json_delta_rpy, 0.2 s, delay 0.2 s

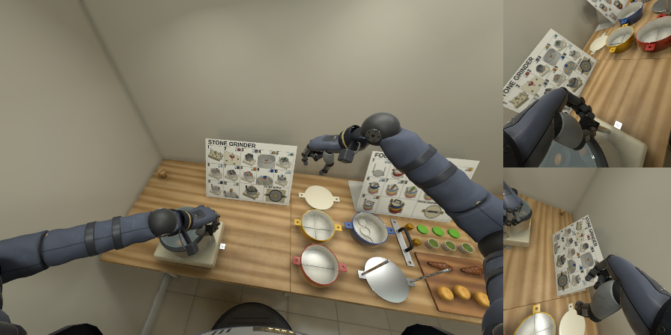R 530 -199 377, 0 0 -100, 70 71 0, 27, tips 14 18 124, 15 75 126, 6 44 74, -10 40 66, -22 39 60. L 404 149 174, -1 0 -100, -71 70 0, 16, tips 13 -30 124, 23 -57 125, 4 -65 125, -10 -43 56, -22 -42 51. Base. Head 0 49. Camera 127 0 830, 66 0 -75, 0 -100 0

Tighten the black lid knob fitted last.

{"left": {"position": {"x": -2.0, "y": -0.9, "z": -0.4}, "rotation": {"roll": -0.2, "pitch": 0.0, "yaw": 0.2}, "grip": 0.01}}
